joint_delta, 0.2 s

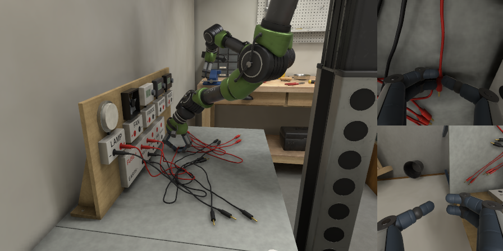R joints 33 -9 122 -27 -81 -122, 383 -461 1054, 20 0 -98, 0 100 0, 19, tips 0 -19 129, 12 18 131, -12 18 131. L joints -42 10 58 -39 -39 -115, 456 -67 803, 3 -5 -100, 100 -4 3, 4, tips 0 10 128, 12 -10 130, -12 -11 130. Torso joints 809. Base. Camera 225 874 1252, 18 -93 -33, -98 -18 -2

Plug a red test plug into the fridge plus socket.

R501499501501500499501t500500500i500500500m500500500 L492479582513396530496t500491495i500507496m500508496 B500500500
